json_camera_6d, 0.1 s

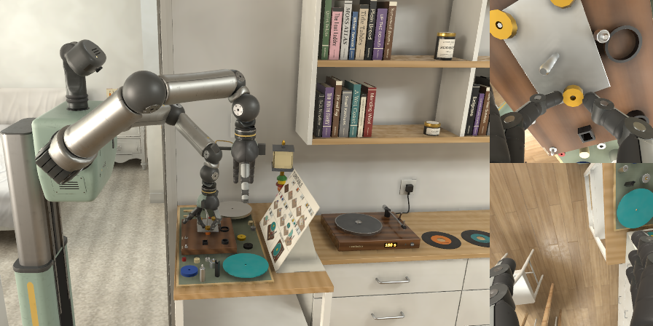R -2 70 1371, -2 95 32, -3 -32 95, 126, tips 0 -75 145, 23 74 147, 0 74 147, -23 74 147. L -156 260 1972, -6 94 33, 93 18 -33, 22, tips 0 22 144, 23 -93 137, 0 -17 145, -23 -95 136. Base. Camera 954, 2 -95 -32
{"right": {"position": [-0.002, 0.070, 1.371], "rotation": [-0.999, -0.009, -0.039, -0.034, -0.317, 0.948], "gripper": 0.126, "thumb": [0.000, -0.075, 0.145], "index": [0.023, 0.074, 0.147], "middle": [0.000, 0.074, 0.147], "ring": [-0.023, 0.074, 0.147]}, "left": {"position": [-0.156, 0.260, 1.972], "rotation": [0.370, -0.289, 0.883, 0.927, 0.180, -0.330], "gripper": 0.022, "thumb": [0.000, 0.022, 0.144], "index": [0.023, -0.093, 0.137], "middle": [0.000, -0.017, 0.145], "ring": [-0.023, -0.095, 0.136]}, "base": [0.000, 0.000, 0.000]}

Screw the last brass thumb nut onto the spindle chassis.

{"right": {"position": [-0.002, 0.070, 1.371], "rotation": [-0.999, -0.010, -0.039, -0.034, -0.316, 0.948], "gripper": 0.126, "thumb": [0.000, -0.075, 0.145], "index": [0.023, 0.074, 0.147], "middle": [0.000, 0.074, 0.147], "ring": [-0.023, 0.074, 0.147]}, "left": {"position": [-0.156, 0.260, 1.972], "rotation": [-0.092, -0.318, 0.944, 0.993, 0.036, 0.109], "gripper": 0.024, "thumb": [0.000, 0.024, 0.144], "index": [0.023, -0.094, 0.136], "middle": [0.000, -0.018, 0.145], "ring": [-0.023, -0.094, 0.137]}, "base": [0.000, 0.000, 0.001]}
